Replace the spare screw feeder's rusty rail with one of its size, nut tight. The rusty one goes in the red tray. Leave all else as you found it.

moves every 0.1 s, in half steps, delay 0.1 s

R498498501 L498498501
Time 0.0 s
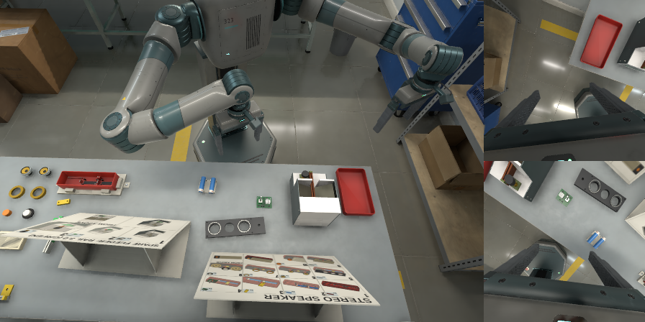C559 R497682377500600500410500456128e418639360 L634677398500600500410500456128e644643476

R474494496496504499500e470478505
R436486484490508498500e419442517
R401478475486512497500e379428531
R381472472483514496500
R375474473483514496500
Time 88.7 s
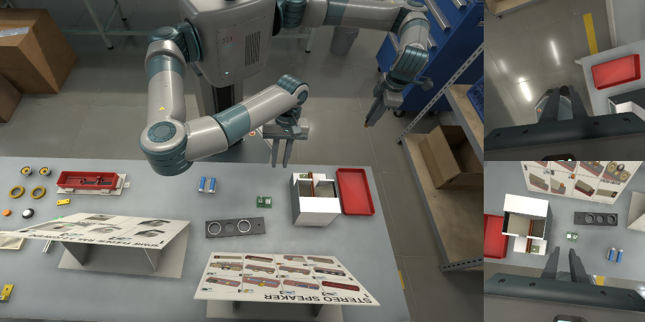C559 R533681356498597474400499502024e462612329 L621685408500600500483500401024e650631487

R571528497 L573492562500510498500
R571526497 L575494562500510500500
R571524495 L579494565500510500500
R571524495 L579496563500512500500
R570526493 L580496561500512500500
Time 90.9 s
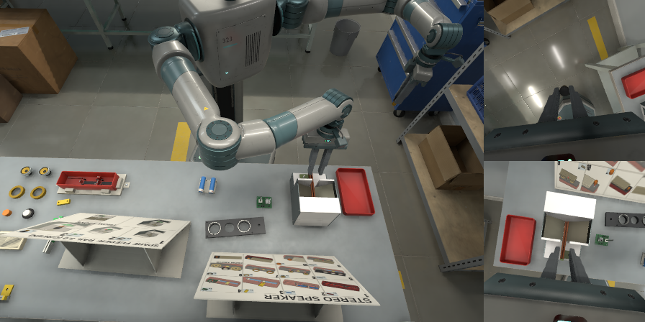C559 R563691355499597474400500502024e486620337 L653683434500600500468500405024e647629518

R499542496
R500544494
R497540495
R497536497
R498534501
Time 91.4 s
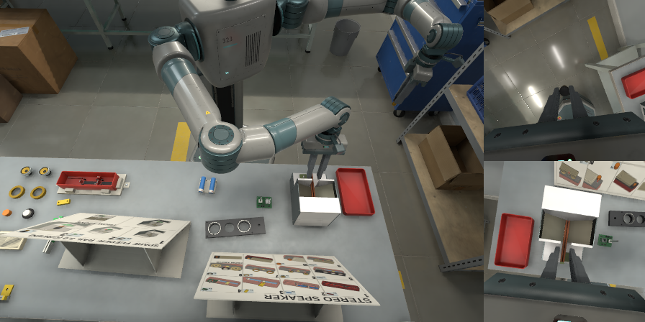C559 R563699354499597474400500502024e487625337 L653683434500600500468500405024e647629518

R498532501
R497532503
R498530501
R498522501
hold
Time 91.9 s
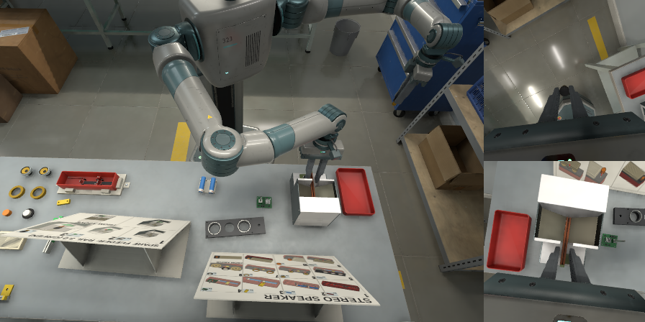C559 R563706354499597474400500502024e487629337 L653683434500600500468500405024e647629518

hold
hold
hold
R498498500500500500476
hold
hold
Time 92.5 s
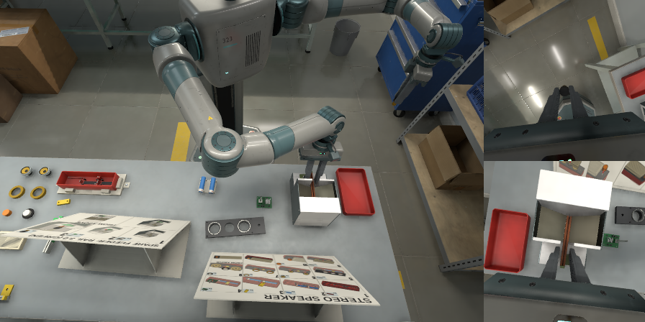C559 R563707354499597474400500502018e487630337 L653683434500600500468500405024e647629518

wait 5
R496498499
hold
hold
R498494500
R498488500
R498484501
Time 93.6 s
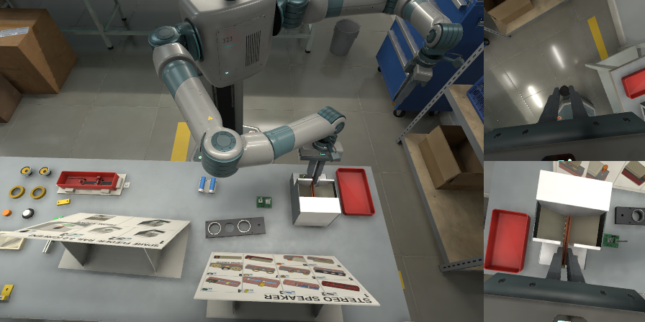C559 R563707354499597474400499502012e487630337 L653683434500600500468500405024e647629518

R498480501
R496480501
R498480501
R498482500
R500482500
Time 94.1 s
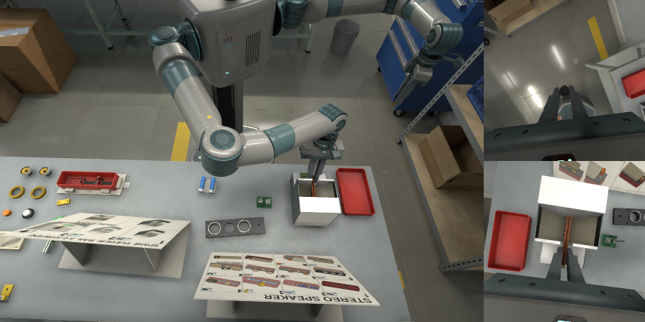C559 R563704354499597474400500502012e487628337 L653683434500600500468500405024e647629518

R500484500
R500480500
R499472504
R496460507
R497452512
